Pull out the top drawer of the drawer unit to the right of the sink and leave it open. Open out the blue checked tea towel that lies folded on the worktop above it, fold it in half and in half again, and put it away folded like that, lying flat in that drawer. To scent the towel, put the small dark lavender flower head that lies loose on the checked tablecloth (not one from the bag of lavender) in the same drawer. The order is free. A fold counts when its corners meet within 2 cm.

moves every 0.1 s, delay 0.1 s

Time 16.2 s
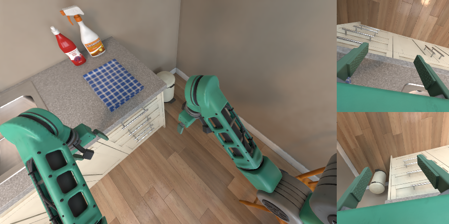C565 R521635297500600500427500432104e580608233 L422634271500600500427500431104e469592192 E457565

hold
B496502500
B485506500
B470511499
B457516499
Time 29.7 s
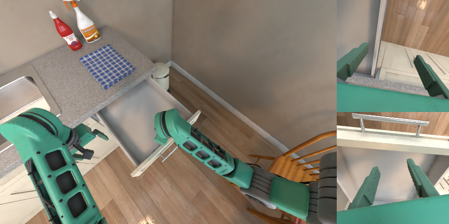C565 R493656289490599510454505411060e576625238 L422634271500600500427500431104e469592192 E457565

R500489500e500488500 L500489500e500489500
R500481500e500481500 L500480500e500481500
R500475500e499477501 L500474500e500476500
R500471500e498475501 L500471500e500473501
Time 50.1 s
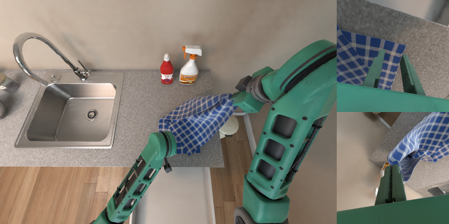C569 R556603302500595533442527423003e557602207 L493668261500600500400500500034e439621185 E500569

L502520501500500501500
L501517500500500501500
L501514500
L501511500
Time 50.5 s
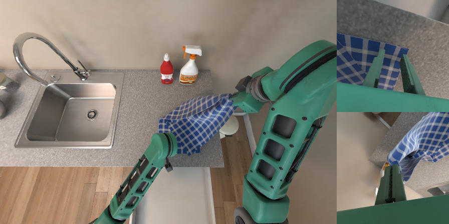C569 R556603302500595533442527423003e557602207 L493676261498600500400498500034e439623185 E500569

hold
hold
L499502500500500500497
hold
hold
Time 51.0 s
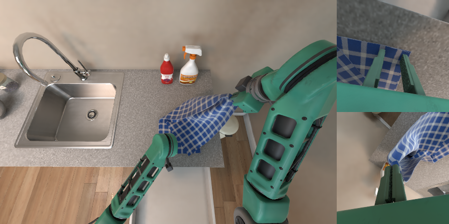C569 R556603302500595533442527423003e557602207 L494678261499600500400499500033e439623185 E500569

L499502500500500500496
hold
hold
hold
L499502499500500501497
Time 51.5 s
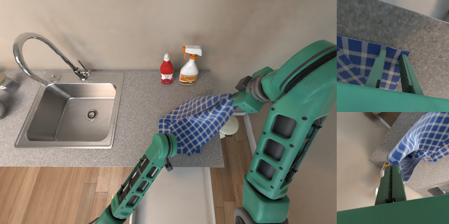C569 R556603302500595533442527423003e557602207 L494678261499600500400499500029e439624185 E500569

L500502499
L502502500500500501497
L502502500
L502502500500500500495
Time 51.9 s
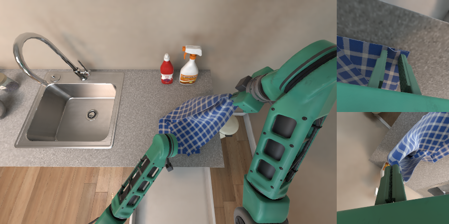C569 R556603302500595533442527423003e557602207 L494678261498600500400498500023e440624185 E500569

L502502499
L502502499500500500496
L502502500
L503502500500500500495
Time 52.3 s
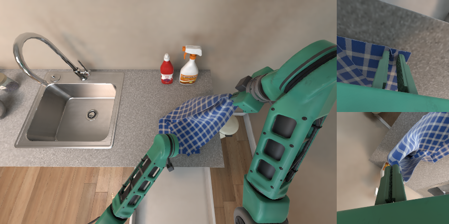C569 R556603302500595533442527423003e557602207 L495678261498600500400498500015e440624186 E500569

L503502500
L503502499500500500494
L503502499500500500495
L503502500
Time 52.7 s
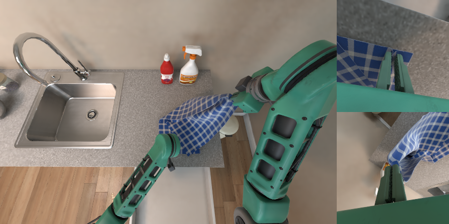C569 R556603302500595533442527423003e557602207 L496679261498600500400498500003e440624186 E500569

L503502500
L503502500
hold
L501502499
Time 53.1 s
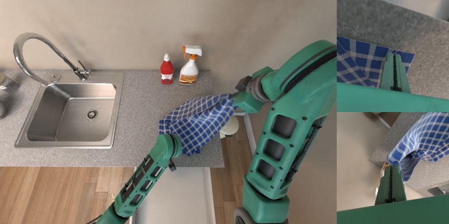C569 R556603302500595533442527423003e557602207 L497679261498600500400498500002e441624187 E500569

hold
hold
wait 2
L508500503
L515499506
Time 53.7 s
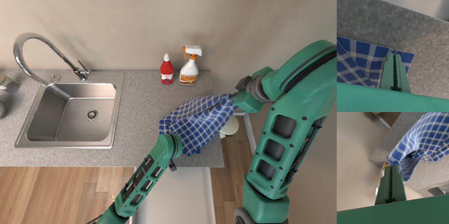C569 R556603302500595533442527423003e557602207 L498679261498600500400498500002e441624187 E500569

L520497509
L520495509
L520495509
L520495509
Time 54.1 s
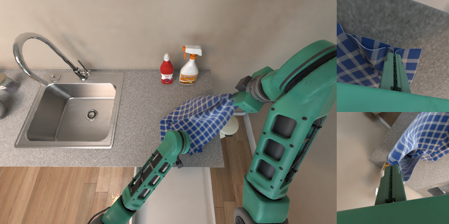C569 R556603302500595533442527423003e557602207 L506678265498600500400498500002e446625193 E500569

L519495509
L518494508500500500533
L513495505
L508497503
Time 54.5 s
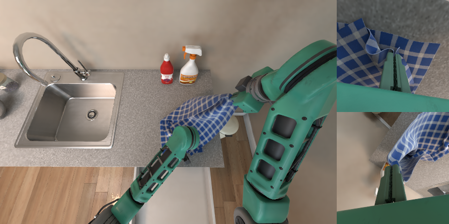C569 R556603302500594533442527423003e557602207 L513676268498600500400498500004e452625198 E500569

L504498502
L502498501
L501497501
L500497500
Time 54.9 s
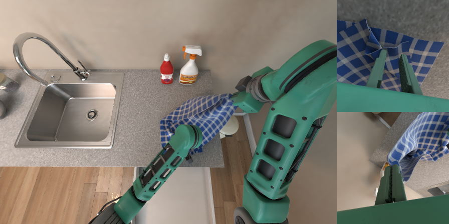C569 R556603302500595533442527423003e557602207 L514675268498600500400498500035e452625199 E500569

L500497500
L499496500
L498493500
L495489499
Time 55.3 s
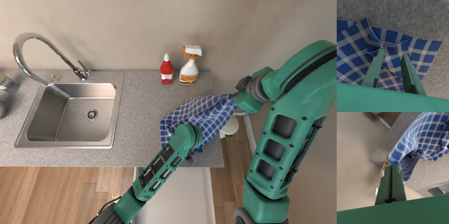C569 R556603302500595533442527423003e557602207 L514673268498600500400498500035e452625199 E500569

L488486497
L479486493
L472492489
L469500486
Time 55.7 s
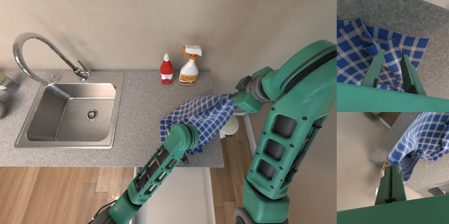C569 R556603302500595533442527423003e557602207 L507668266498600500400498500035e448625195 E500569

L468505485
L470504486
L481503491
L493501496
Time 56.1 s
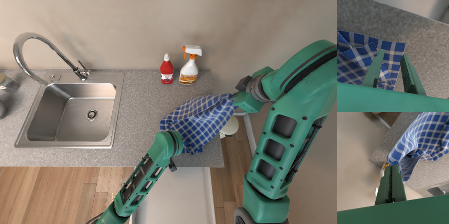C569 R556603301500595533442526423003e557602207 L495669260498600500400498500035e441626187 E500569

L500500500
hold
hold
L502509501500500499500
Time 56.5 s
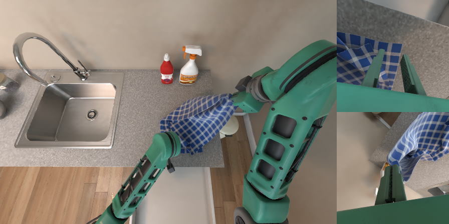C569 R556603302500595533442527423003e557602207 L495669260498600500400498500035e441626187 E500569

L504517501
L504520500500500499500
L503517500
L502513501500500499500
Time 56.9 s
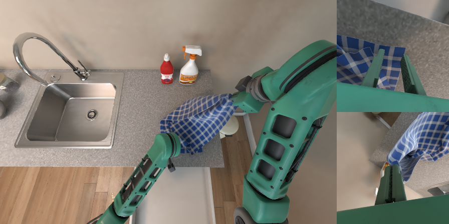C569 R556603302500595533442527423003e557602207 L497676261499600500400499500035e440628186 E500569

L500510500
L500505500
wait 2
L500504499500500500496
L501504499500500500490
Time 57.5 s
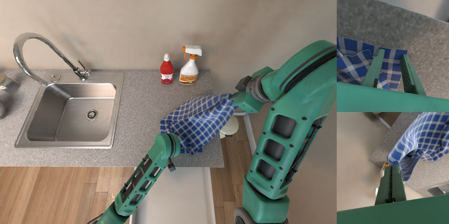C569 R556603302500595533442527423003e557602207 L497678261500600500400500500035e440628186 E500569

L502505499500500500490
L503505499
L502504499500500500496
L502504499500500500494
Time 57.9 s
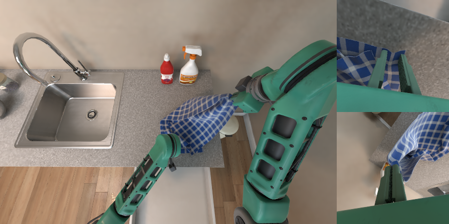C569 R556603302500595533442527423003e557602207 L498678261500600500400500500023e441628186 E500569

L502504499
L502504499499500500496
L502504499
L502504499500500500496
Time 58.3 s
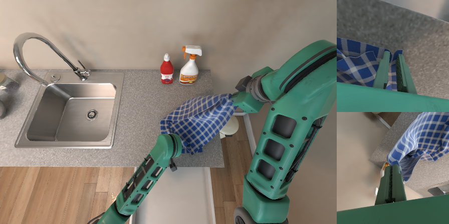C569 R556603302500595533442527423003e557602207 L499679261500600500400500500015e441628187 E500569

L502504499
L502504499500500500494
L503504498499500500494
L504504498
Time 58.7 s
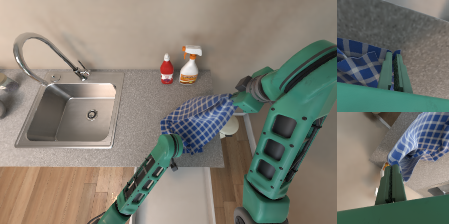C569 R556603302500595533442527423003e557602207 L500679261500600500400500500001e441628187 E500569

L503503499
L503504499
hold
hold
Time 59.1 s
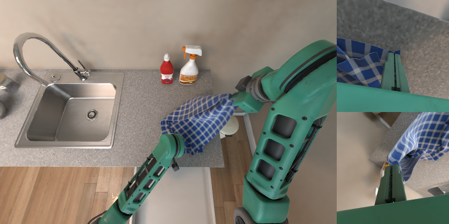C569 R556603302500595533442527423003e557602207 L501680261500600500400500500001e442628188 E500569

hold
L498498498
L496492498
L495487499
L495486501
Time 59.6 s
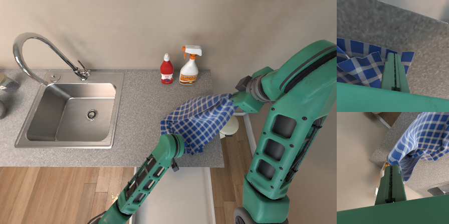C569 R556603302500595533442527423003e557602207 L500678260500600500400500500000e441628188 E500569

L497491501
hold
L500499500
hold
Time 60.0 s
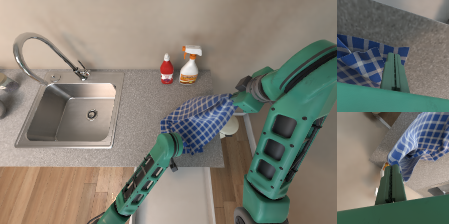C569 R556603302500595533442527423003e557602207 L499674261500600500400500500000e441628188 E500569

hold
L499500500500500501540
L499500499500500500540
L499499499500500500540
L498499498500500500540
L498499499500500500540
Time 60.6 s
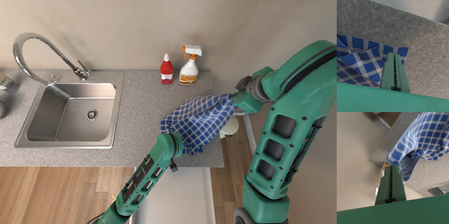C569 R556603302500595533442527423003e557602207 L499674260500600500400500500008e441627187 E500569

hold
L499500499
L499501498
L499504498
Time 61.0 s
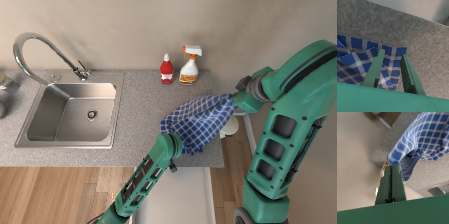C569 R556603302500595533442527423003e557602207 L498674260500600500400500500041e441627187 E500569

L500508499
L500509500
L500508501
L500506500
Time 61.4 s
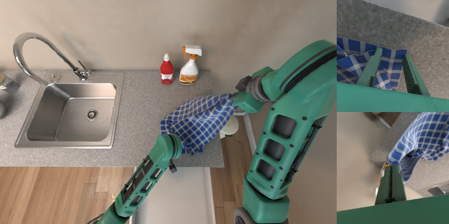C569 R556603302500595533442527423003e557602207 L498677260500600500400500500044e440628186 E500569

L500504500
hold
hold
L500504500500500501495
L501504500500500501490
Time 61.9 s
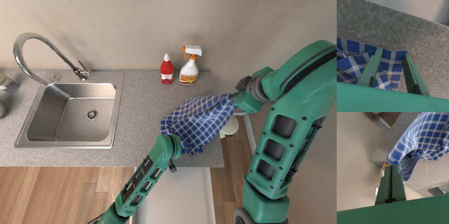C569 R556603302500595533442527423003e557602207 L498677260501600500400501500044e440628186 E500569

L502504499500500501490
L502504499500500500490
L502505499
L501504499499500501490
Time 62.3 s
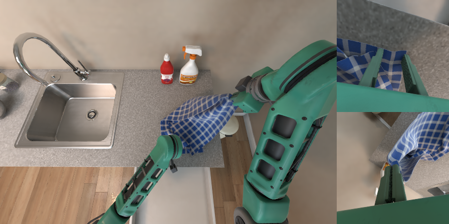C569 R556603302500595533442527423003e557602207 L499678260501600500400501500033e440628186 E500569

L502504499
L502503499500500501494
L502503499
L502503499500500500497
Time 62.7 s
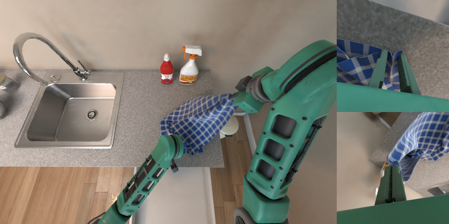C569 R556603302500595533442527423003e557602207 L500678260500600500400500500022e441629187 E500569

L502503499
L502503499499500500496
L502503499
L502503499500500501496
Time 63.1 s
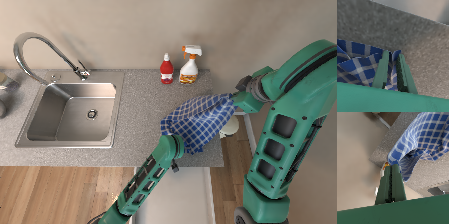C569 R556603302500595533442527423003e557602207 L501679260501600500400501500015e441629188 E500569

L502503499
L503503499500500500494
L503504499499500500495e501505502
L503503499
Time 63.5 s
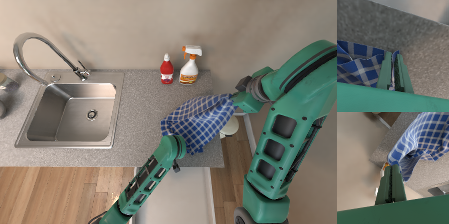C569 R556603302500595533442527423003e557602207 L502679260500600500400500500003e442629188 E500569

L503503499
L503504499
hold
hold
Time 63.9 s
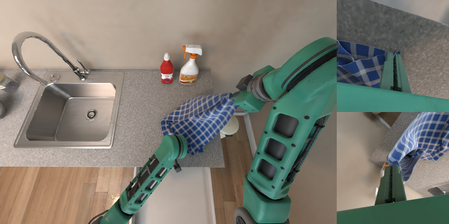C569 R556602302500595533442527423003e557602207 L503678260500600500400500500003e443629189 E500569

hold
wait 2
R500495504500498500500 L489494500501505501500
R501490507500497499500 L478484502502509501500
R500487510501496499500 L472477505502511500500
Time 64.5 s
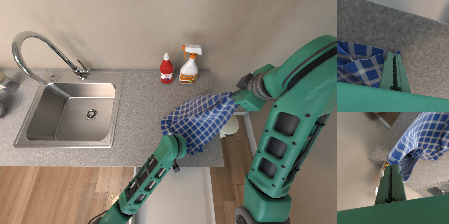C569 R556600303500595533444527422003e557600209 L499676260500600501400500506003e441628187 E500569

R500488510501496498500e500494513 L472476507502512500500
R501488510501496498500 L473476508502512501500
R500487509501496498500 L473475510502511501500
R501488509500497499500e500493513 L471473512502511501500e499500498
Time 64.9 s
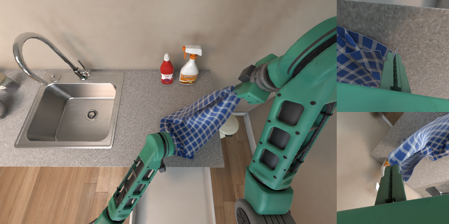C569 R556596307500594534449529419003e557598214 L488666264500600504403499523003e438626183 E500569

R501487509500497499500 L470470515503511502500
R502488510501497499500 L468468518504512502500
R501487509501497499500 L468466520504513503500
R501488509500497499500 L466467521504513503500
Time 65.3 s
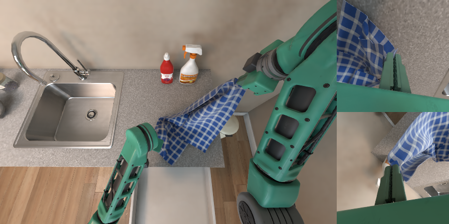C569 R557590311500594534453530417003e557593218 L475653270499600509408496539003e439623184 E500569

R502487509501497499500 L467466523504513503500
R502487510502497499500 L467467523504512503500
R502488509502497498500 L468466523504512502500
R502486510503497498500 L468466523504512502500
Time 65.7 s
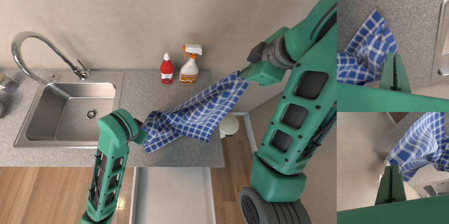C569 R557585314500594535457532416003e557590222 L462639280498599515416490554003e440618188 E500569

R502486510504498499500 L468466522504512503500
R503487510504498499500 L468467522504512503500
R503487509503498499500 L468466523504513503500
R502487509503497499500 L469466523504512502500
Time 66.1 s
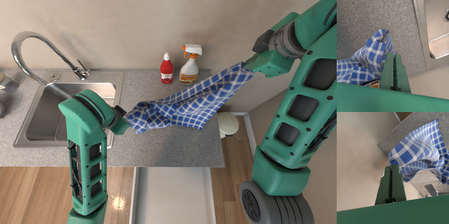C569 R558580318500592540460537416003e558588226 L449625289499598521427485567003e440611195 E500569

R503487509503497499500 L470465523504512502500
R503487510503498498500 L471464524504512502500
R503487510503498499500 L473463525505512503500
R502488509503498499500 L475462526506511503500
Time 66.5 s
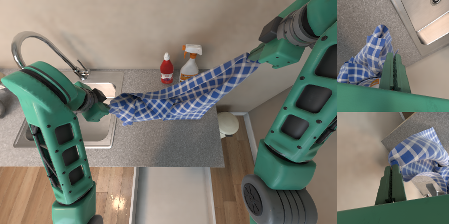C569 R559575322500590543464541416003e558586229 L437611298500596526440479577003e439603204 E500569

R503487509503498499500e501491504 L477461526507509503500e494485528
R503487509503498499500e501490504 L479460527507508504500e493487530
R504486509503498499500e501493507 L481459528507507504500e493485530
R503487509503498499500 L483459529507507504500
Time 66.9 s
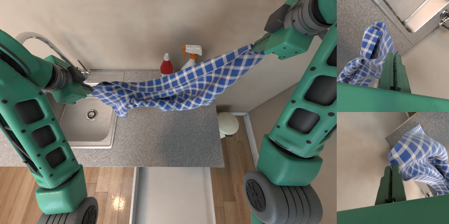C569 R561570326500588547467544417003e559583231 L428595309499594535451469582003e436598216 E500569

R502487509503498499500 L484458529508507504500
R502487509503498499500 L484458529508508504500
R503487509503498499500 L484459528507508503500
R503487509503498499500 L485458528507507503500
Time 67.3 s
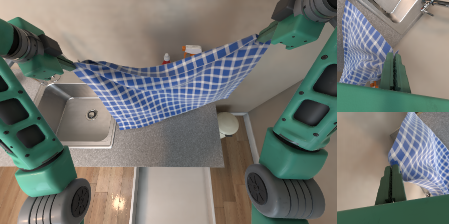C569 R562565330500586551470548418003e559581235 L422579321499590544462459583003e433589227 E500569

R503486509503498499500e501498504 L485457529508507503500e490474523
R503487509503498499500 L485458529508507504500
R503488509503498499500 L485460527508507503500
R502493506 L491475517505505502500
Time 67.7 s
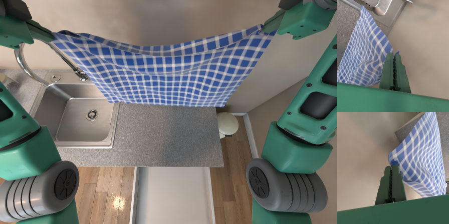C569 R563561333500584554473552419003e560580238 L416563333500585553473449582003e429579237 E500569

R501496502 L496490507
L500500501
hold
hold
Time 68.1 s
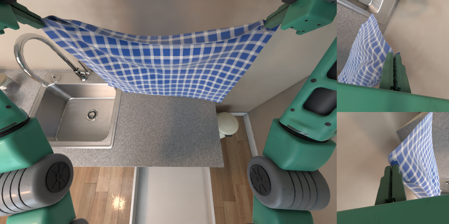C569 R563560334500584555473553419003e560579238 L415560334500584554475448581003e428577238 E500569

hold
hold
hold
hold
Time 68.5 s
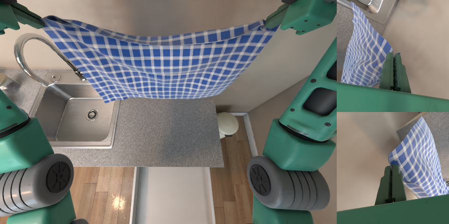C569 R563560334500584555473553419003e560579238 L415560334500584554474448581003e428577238 E500569

hold
hold
hold
hold
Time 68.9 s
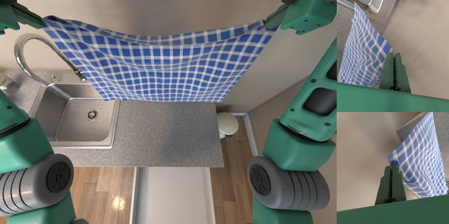C569 R563560334500584555473553419003e560579238 L415560334500584554474448581003e428577238 E500569

hold
hold
hold
hold
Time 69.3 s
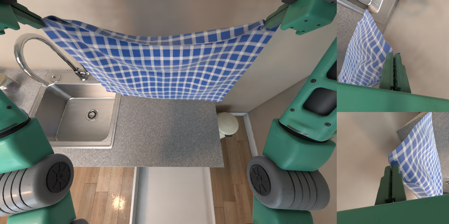C569 R563560334500584555473553419003e560579238 L415560334500584554474448581003e428577238 E500569

hold
hold
hold
hold
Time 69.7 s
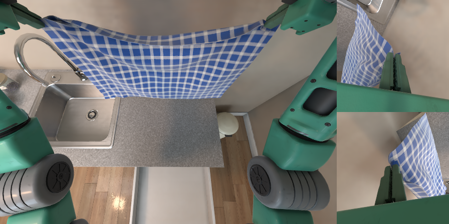C569 R563560334500584555473553419003e560579238 L415560334500584554474448581003e428577238 E500569

hold
hold
hold
hold
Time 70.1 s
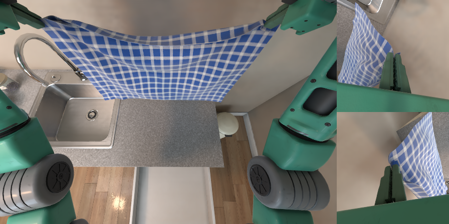C569 R563560334500584555473553419003e560579238 L415560334500584554474448581003e428577238 E500569

hold
hold
hold
hold
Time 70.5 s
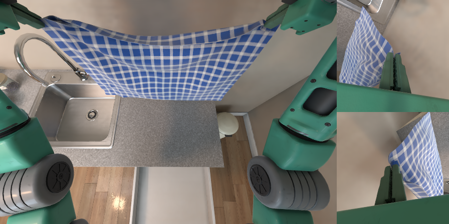C569 R563560334500584555473553419003e560579238 L415560334500584554474448581003e428577238 E500569

hold
hold
hold
hold
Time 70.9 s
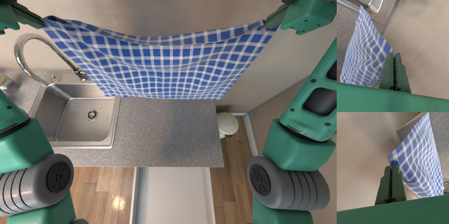C569 R563560334500584555473553419003e560579238 L415560334500584554474448581003e428577238 E500569

hold
hold
hold
hold
